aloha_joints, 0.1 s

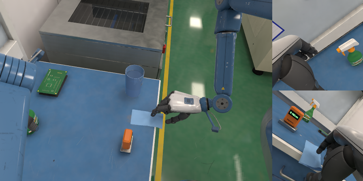R joints 33 69 -121 122 -63 -80 129, 361 -348 815, 50 0 -86, 86 2 50, 42, tips 22 23 177, 21 111 178, 9 62 105, -14 57 94, -30 56 84. L joints 81 16 -88 85 -134 76 -107, 845 -61 1107, 0 0 -100, -100 0 0, 136, tips 21 15 175, 30 -148 177, 6 -149 178, -18 -150 173, -40 -147 146. Torso joints 547. Camera 464 193 1664, 4 -62 -78, -99 -15 7
[1.413, 0.283, -1.541, 1.478, -2.338, 1.323, -1.859, 1.00, 0.021, 0.015, 0.175, 0.030, -0.148, 0.177, 0.006, -0.149, 0.178, -0.018, -0.150, 0.173, -0.040, -0.147, 0.146, 0.575, 1.200, -2.104, 2.137, -1.101, -1.405, 2.248, 0.31, 0.022, 0.023, 0.177, 0.021, 0.111, 0.178, 0.009, 0.062, 0.105, -0.014, 0.057, 0.094, -0.030, 0.056, 0.084, 0.547]

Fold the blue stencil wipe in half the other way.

[1.413, 0.283, -1.542, 1.477, -2.338, 1.323, -1.859, 1.00, 0.021, 0.015, 0.175, 0.030, -0.148, 0.177, 0.006, -0.149, 0.178, -0.018, -0.150, 0.173, -0.040, -0.147, 0.146, 0.521, 1.143, -2.097, 2.021, -1.252, -1.505, 2.322, 0.31, 0.022, 0.023, 0.177, 0.022, 0.110, 0.178, 0.009, 0.062, 0.106, -0.014, 0.057, 0.094, -0.030, 0.056, 0.084, 0.547]
